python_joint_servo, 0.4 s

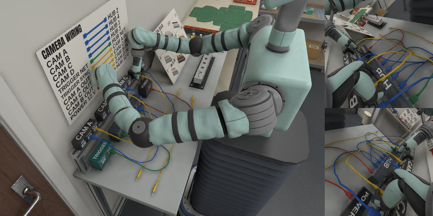R joints 59 18 -23 64 101 -124 -10, 538 -104 137, -7 -29 -96, 1 96 -29, 0, tips 15 31 89, 16 47 91, 6 37 53. L joints 65 34 -49 70 115 -103 -14, 526 122 139, -7 29 -95, -1 96 29, 0, tips 16 -31 89, 16 -46 91, 5 -37 53. Torso joints 330. Base. Camera 129 688 829, 24 -65 -72, -94 -35 0
right.servo_j([1.029, 0.315, -0.409, 1.115, 1.761, -2.161, -0.176])
right.gripper.move(0.000)
right.move_thumb(0.015, 0.031, 0.089)
right.move_index(0.016, 0.047, 0.091)
right.move_middle(0.006, 0.037, 0.053)
left.servo_j([1.135, 0.594, -0.850, 1.227, 2.011, -1.801, -0.243])
left.gripper.move(0.000)
left.move_thumb(0.016, -0.031, 0.089)
left.move_index(0.016, -0.046, 0.091)
left.move_middle(0.005, -0.037, 0.053)
torso.move(0.330)
base.move(0.000, 0.000, 0.000)

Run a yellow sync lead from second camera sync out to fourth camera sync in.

right.servo_j([1.040, 0.311, -0.408, 1.096, 1.760, -2.161, -0.186])
right.move_thumb(0.018, 0.047, 0.081)
right.move_index(0.020, 0.030, 0.077)
right.move_middle(0.006, 0.038, 0.053)
left.servo_j([1.140, 0.578, -0.849, 1.195, 1.998, -1.798, -0.272])
left.move_thumb(0.018, -0.047, 0.081)
left.move_index(0.020, -0.028, 0.076)
